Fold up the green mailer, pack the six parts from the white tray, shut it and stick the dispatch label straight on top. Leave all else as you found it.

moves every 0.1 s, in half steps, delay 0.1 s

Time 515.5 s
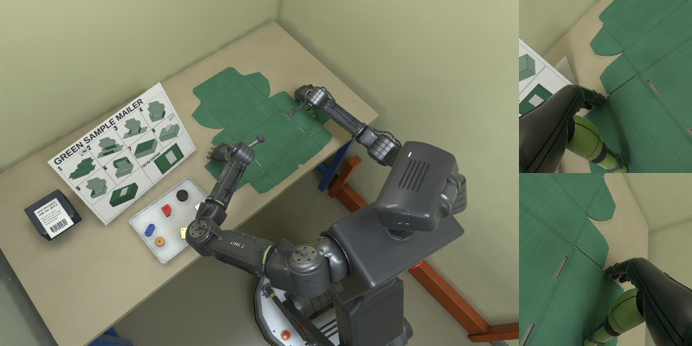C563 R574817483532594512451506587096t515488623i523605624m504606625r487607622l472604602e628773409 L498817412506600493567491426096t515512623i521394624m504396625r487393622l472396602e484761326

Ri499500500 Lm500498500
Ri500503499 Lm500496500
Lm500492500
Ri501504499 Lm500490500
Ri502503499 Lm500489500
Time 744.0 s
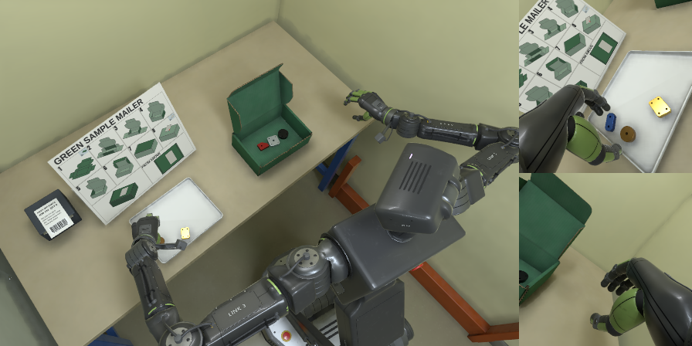C563 R605775452465585540444447564045t515517625i521577625m504577625r487577621l473580610e708731394 L443800337499600504519504402056t515489624i524418626m506417625r490460566l478461559e480721253

L502518501t500495500i500503500m500503500r500500499
L501536503t500497500r500499500
L499544502t500494500i500503500m500503500r500500499
L499546502t499500500i500501500m500501500r500500501
L500542500
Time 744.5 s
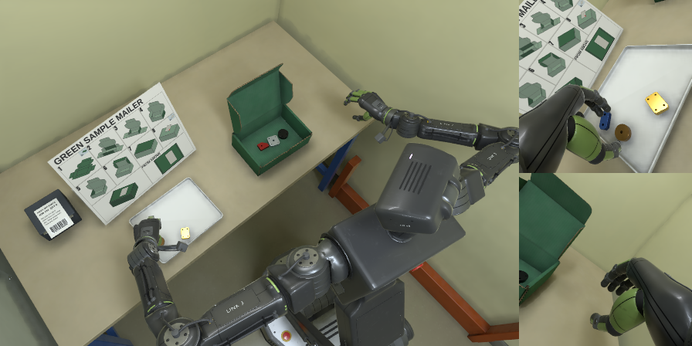C563 R605774452465585540444447564045t515517625i521577625m504577625r487577621l473580610e708731394 L443807337499600504519504402049t515485624i524421626m506420625r490460566l478461559e478722255

L500536500499500502500t500502500
L502530501
L502524501
L501512498
hold
